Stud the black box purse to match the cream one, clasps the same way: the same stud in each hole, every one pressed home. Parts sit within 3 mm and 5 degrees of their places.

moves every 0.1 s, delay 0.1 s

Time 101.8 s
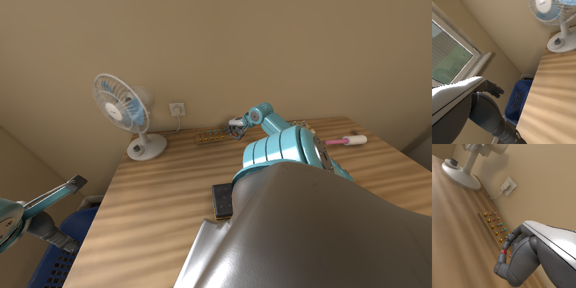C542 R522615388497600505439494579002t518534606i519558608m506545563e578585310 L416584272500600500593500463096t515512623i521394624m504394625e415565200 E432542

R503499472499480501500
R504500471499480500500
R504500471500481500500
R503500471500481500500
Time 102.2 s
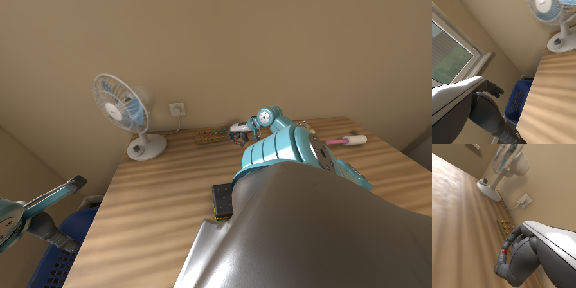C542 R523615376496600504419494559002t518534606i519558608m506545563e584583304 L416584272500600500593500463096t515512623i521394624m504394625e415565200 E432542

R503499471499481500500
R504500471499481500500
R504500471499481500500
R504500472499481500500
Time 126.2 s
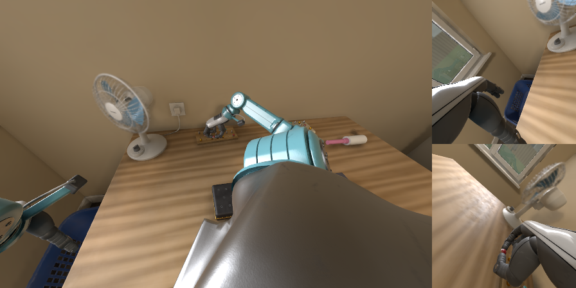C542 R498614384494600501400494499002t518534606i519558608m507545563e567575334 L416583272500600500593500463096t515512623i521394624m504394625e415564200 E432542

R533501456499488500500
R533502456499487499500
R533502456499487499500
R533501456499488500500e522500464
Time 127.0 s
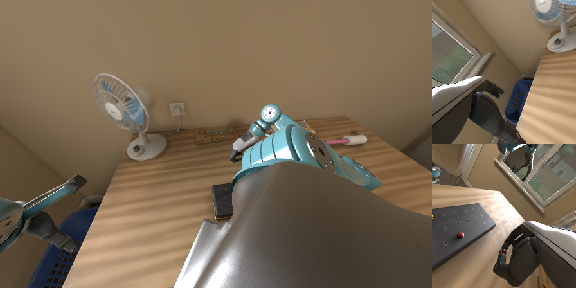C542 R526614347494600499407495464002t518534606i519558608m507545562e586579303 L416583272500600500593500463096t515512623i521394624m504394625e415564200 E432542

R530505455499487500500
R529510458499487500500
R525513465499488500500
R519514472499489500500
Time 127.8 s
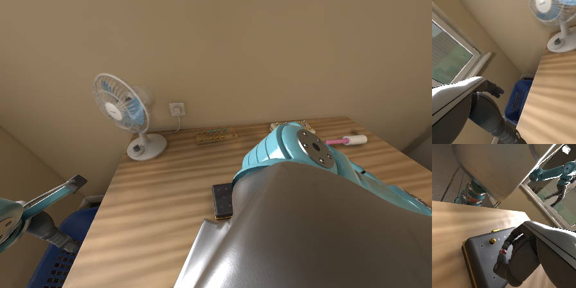C542 R544621321495600497422494438002t518534606i519558608m507545562e592575278 L416583272500600500593500463096t515512623i521394624m504394625e415564200 E432542

hold
R500501500
R500505500
R500509499
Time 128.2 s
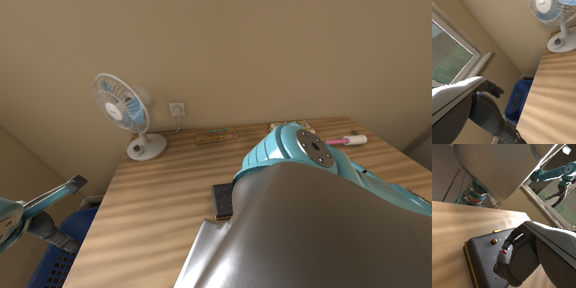C542 R544621321495600496422494438002t518534606i519558608m507545562e593573278 L416583272500600500593500463096t515512623i521394624m504394625e415564200 E432542

R500509499
R500507500
R500505501
R500504501
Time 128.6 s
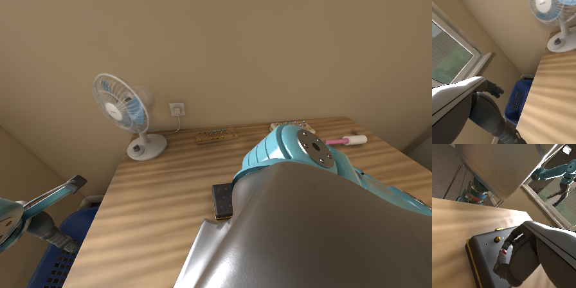C542 R544625321495600496421494438002t518534606i519558608m507545562e592575278 L416583272500600500593500463096t515512623i521394624m504394625e415564200 E432542

hold
hold
hold
R499500499t500504499i501493496
R499501499
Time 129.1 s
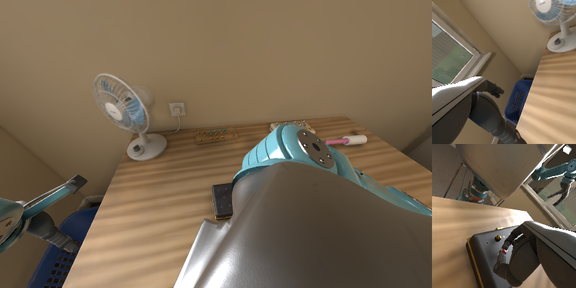C542 R544625321495600496422494438002t518534606i519558608m507545562e592575278 L416583272500600500593500463096t515512623i521394624m504394625e415564200 E432542

R499503500
R500504500
hold
hold
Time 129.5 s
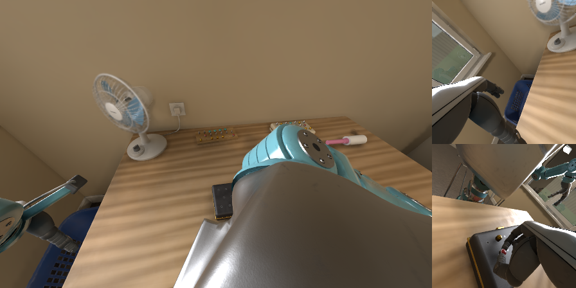C542 R544627321495600496422494438003t518533607i519557608m507545562e592575278 L416583272500600500593500463096t515512623i521394624m504394625e415564200 E432542

hold
R500503500
R500506500
R500506501
hold
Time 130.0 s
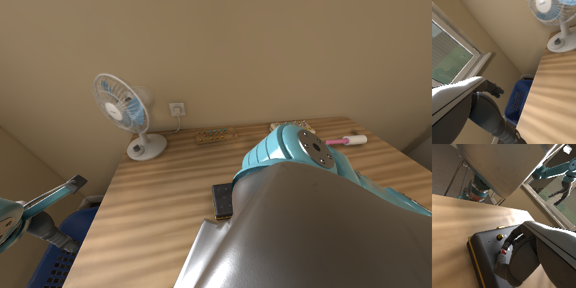C542 R544628321495600496422494438003t518533606i519557608m507545562e591576278 L416583272500600500593500463096t515512623i521394624m504394625e415564200 E432542

R500499500
R500497500
R500497500
hold
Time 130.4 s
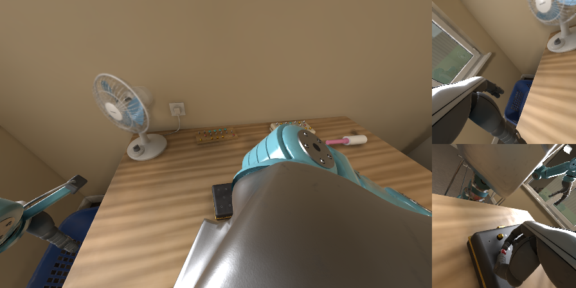C542 R544628321495600496422494438003t518533607i519557608m507545562e592576278 L416583272500600500593500463096t515512623i521394624m504394625e415564200 E432542

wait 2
Rt500503498i500497498
Rt500499500i500499500
Ri500501500
Rt500498500i500502500
Rt500497500i500503500
Rt500497500i500503500
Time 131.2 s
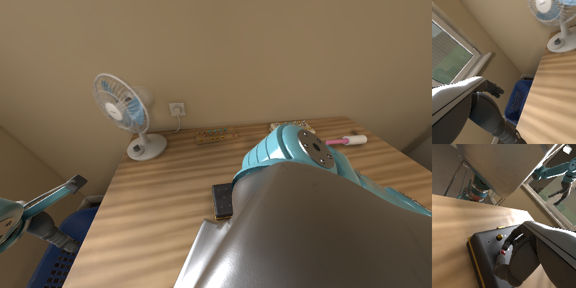C542 R544627321495600496422494438005t518532607i519558608m507545562e592576278 L416583272500600500593500463096t515512623i521394624m504394625e415564200 E432542

Ri499505500m500499504
Rm500499506
Rm500500506
Rt499500499m500500506
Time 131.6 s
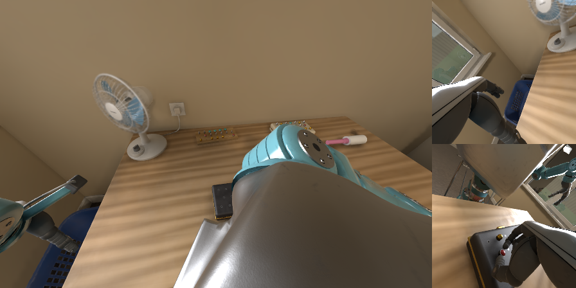C542 R544627321495600496422494438010t518529607i518563608m507544566e592576278 L416583272500600500593500463096t515512623i521394624m504394625e415564200 E432542

R500496500m500500506
R500490500
R499483502500501500500
R498477506500504500500
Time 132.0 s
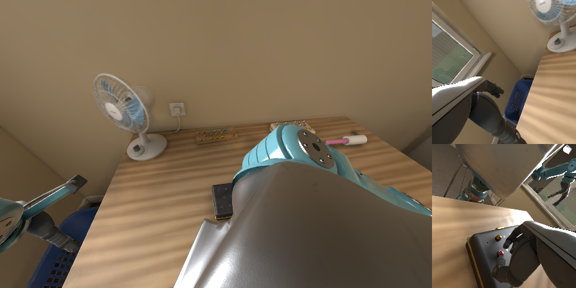C542 R544625321495600497421494438010t517529606i518564608m507544573e592575278 L416583272500600500593500463096t515512623i521394624m504394625e415564200 E432542

R494475517500508500500
R487478531500511500500
R482487544500513500500
R481496551500513500500
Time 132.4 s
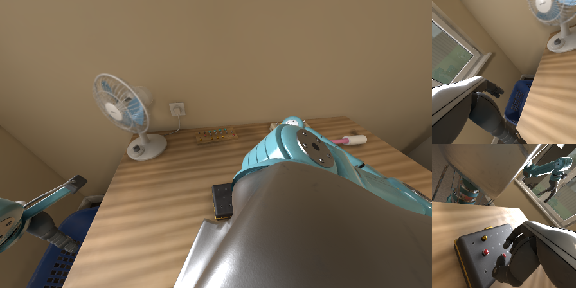C542 R541616328495600497416494447010t517529606i518564608m507544574e593573284 L416583272500600500593500463096t515512623i521394624m504394625e415564200 E432542

R482501553500513500500
R483501554500513500500
R483500554501513500500
R481498553501513500500
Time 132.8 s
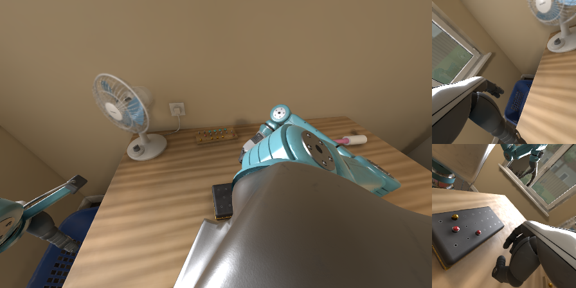C542 R533615350495600497407494463010t517529606i518564608m507544574e589575302 L416583272500600500593500463096t515512623i521394624m504394625e415564200 E432542

R481498553501513500500
R483498553501514500500
R484499553501514500500
R483499552501513500500
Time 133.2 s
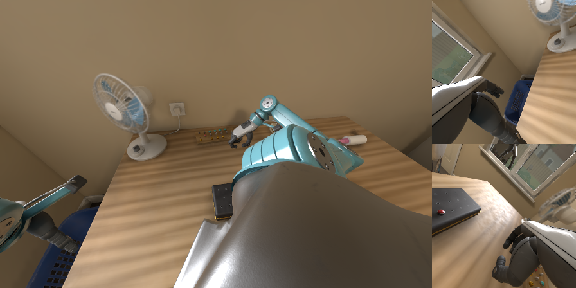C542 R525614372494600498402494482010t517529606i518564608m507544574e581575318 L416583272500600500593500463096t515512623i521394624m504394625e415564200 E432542

R483502552501513500500
R484505553501513499500
R484512552501513499500
R484520548501513500500
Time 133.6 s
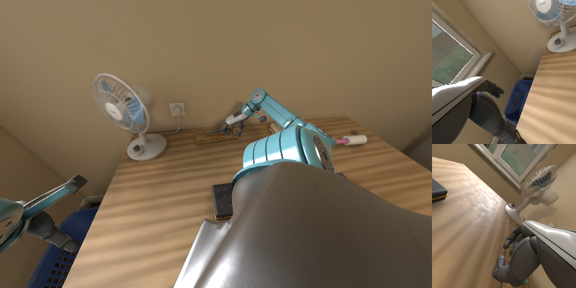C542 R518614394494600499400494500010t517529606i518564608m507544574e571571333 L416583272500600500593500463096t515512623i521394624m504394625e415564200 E432542

R486525541502514500500e473495522
R489526533502514499500e477498515
R493525524501512499500e480502510
R495522517501509500500e484505506
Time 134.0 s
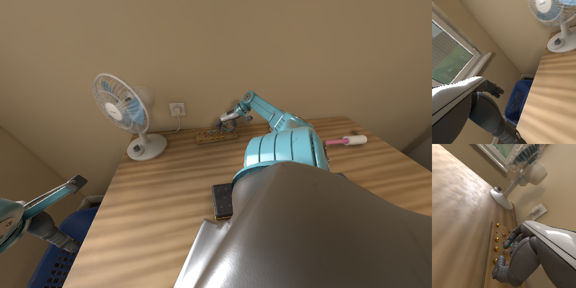C542 R512623411494600501402494520010t517529606i518564608m507544574e559569343 L416583272500600500593500463096t515512623i521394624m504394625e415564200 E432542

R497516511501506500500
hold
hold
hold
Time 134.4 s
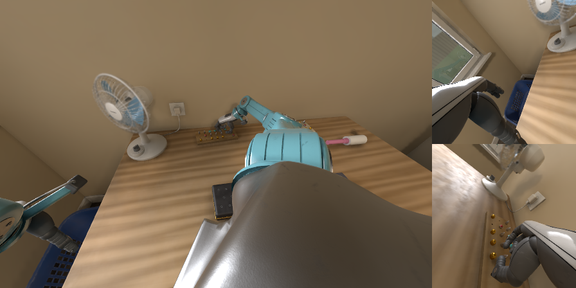C542 R511629417494600501404494529010t517529606i518564608m507544574e554570345 L416583272500600500593500463096t515512623i521394624m504394625e415564200 E432542

hold
hold
hold
R499508498
R497515497
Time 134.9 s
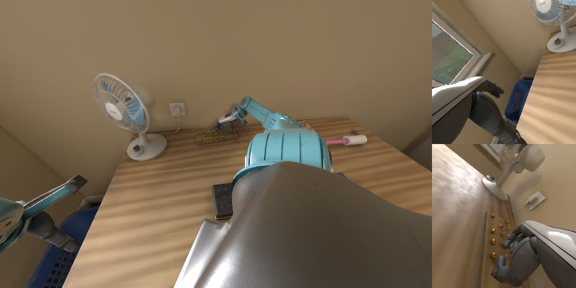C542 R510629417494600502404494529010t517529606i518564608m507544574e554570344 L416583272500600500593500463096t515512623i521394624m504394625e415564200 E432542

R498517497
R499515499
R500512500
R500508500
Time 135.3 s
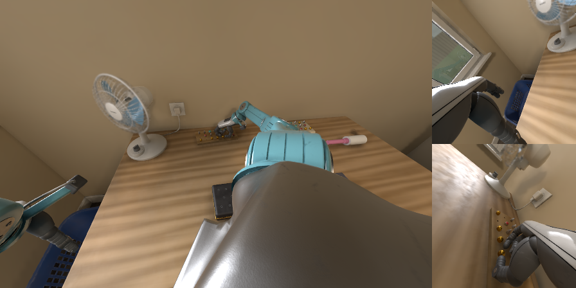C542 R510636416494600502404494529010t517529606i518564608m507544574e552573344 L416583272500600500593500463096t515512623i521394624m504394625e415564200 E432542

R500504500
hold
hold
Rt500502501i500497500
Rt500504501i500495500
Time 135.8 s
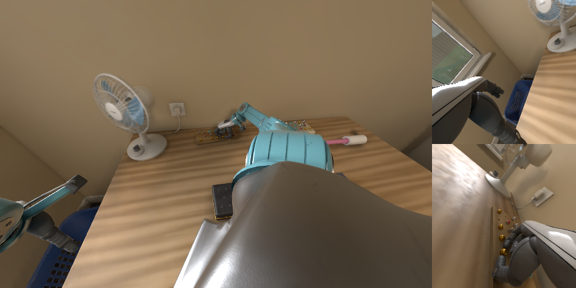C542 R510637416494600502404494529010t517529606i518564608m507544574e551574344 L416583272500600500593500463096t515512623i521394624m504394625e415564200 E432542

Ri500495500
Rt501504500i501494500
Ri501494500
Rt500498500i500499499
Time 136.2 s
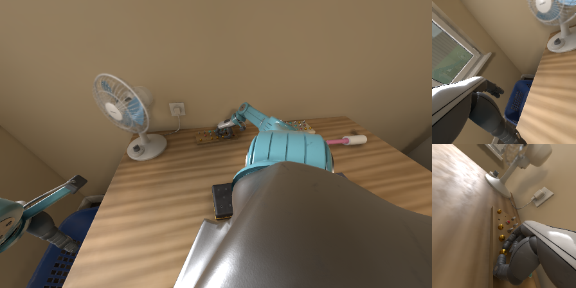C542 R510637416494600502404494529004t517532606i518559608m507544574e551574344 L416583272500600500593500463096t515512623i521394624m504394625e415564200 E432542

Rt500500499i500498498m500500499
Rt500503498i500496497m500500497
R500500500t501505498i501495497
R500494500m500500497
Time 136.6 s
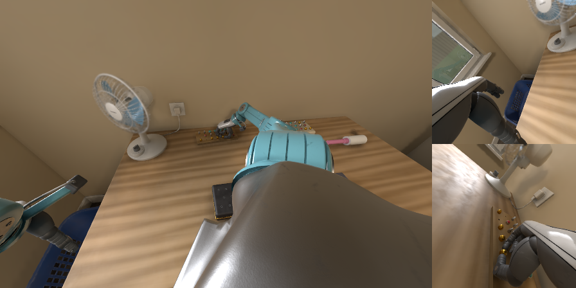C542 R510637416494600502404494529003t517532606i518558608m507544573e551574344 L416583272500600500593500463096t515512623i521394624m504394625e415564200 E432542

R500485500500499500500t500505498i501494497m500500497
R500475500500496500500m500500497
R500468497500491500500m500500497
R500462487500487500500
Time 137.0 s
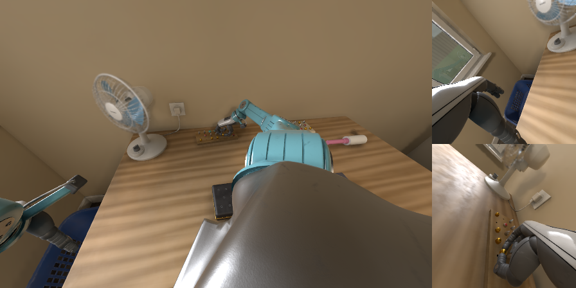C542 R510632416495600502404494526002t518534606i518558608m507544569e553571344 L416583272500600500593500463096t515512623i521394624m504394625e415564200 E432542

R499459474500484500500m500500497
R500469459499482500500
R500482449499482500500m500500497
R500492445499482500500e527510475
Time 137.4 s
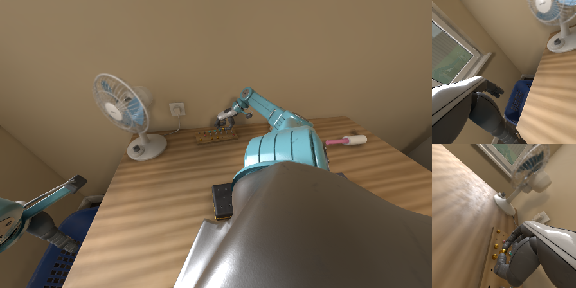C542 R510617406495600501400494505002t518534606i518558608m507544565e561568342 L416583272500600500593500463096t515512623i521394624m504394625e415564200 E432542

R500497443499482501500e525509475
R499500440499482501500m500501499
R497502438499482500500
R496502439499482500500
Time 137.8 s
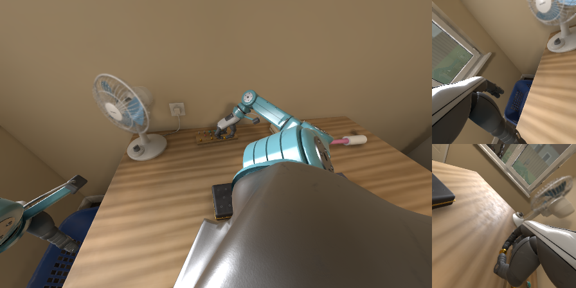C542 R510614382494600500402494479002t518534606i518558608m507544563e572572331 L416584272500600500593500463096t515512623i521394624m504394625e415565200 E432542

R497503440498482500500
R497503440498482500500
R496503441499482501500
R498505442499482501500e512502480
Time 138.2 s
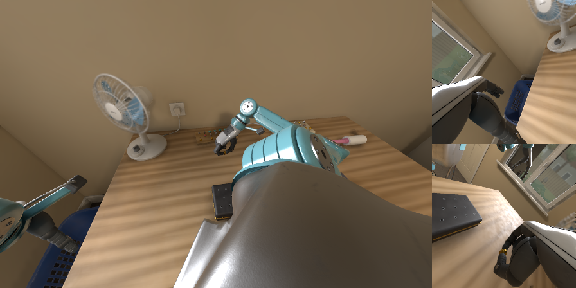C542 R509615357495600498411495455003t518534606i518558608m507545563e579576321 L416583272500600500593500463096t515512623i521394624m504394625e415564200 E432542

R501509444499482500500
R501511450499482500500
R500512459498483501500
R500512470498486500500
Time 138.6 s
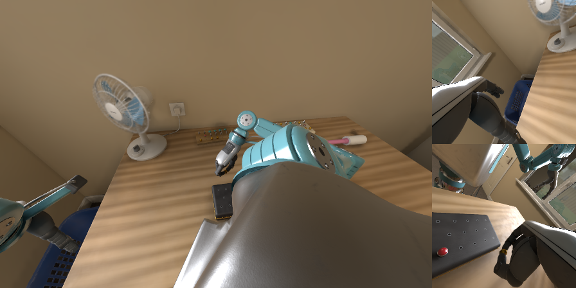C542 R509618334496600497425495434003t518534606i518558608m507545563e583577313 L416584272500600500593500463096t515512623i521394624m504394625e415565200 E432542

R500510479499490500500
R500506489500494500500
hold
hold
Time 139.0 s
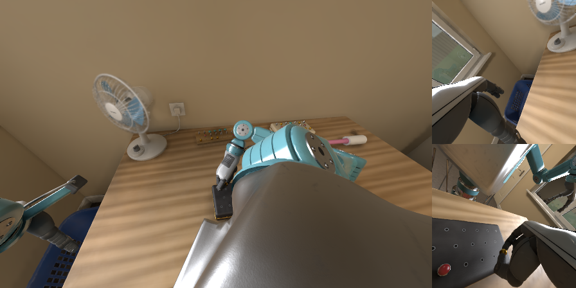C542 R509622324496600496436495423003t518534606i518558608m507545563e583577312 L416584272500600500593500463096t515512623i521394624m504394625e415565200 E432542

hold
R501503499
R502507499
R501507499
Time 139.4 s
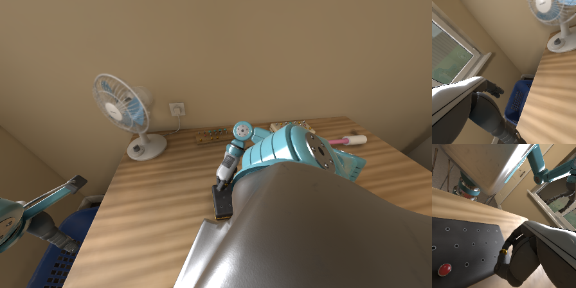C542 R509623324496600496437494423003t518534606i518558608m507545563e583577312 L416584272500600500593500463096t515512623i521394624m504394625e415565200 E432542

R500504499
R500503500
hold
hold
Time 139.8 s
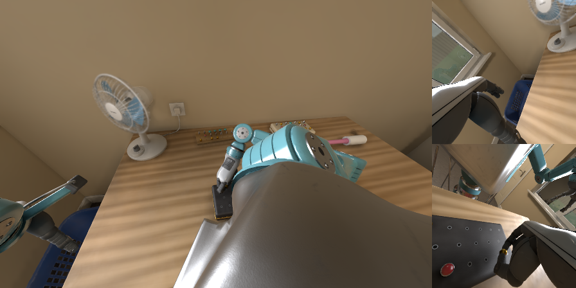C542 R509625324497600496437494423003t518534606i518558608m507545563e584578311 L416584272500600500593500463096t515512623i521394624m504394625e415565200 E432542

hold
R499502500
R499505500
R500506501
R500505500
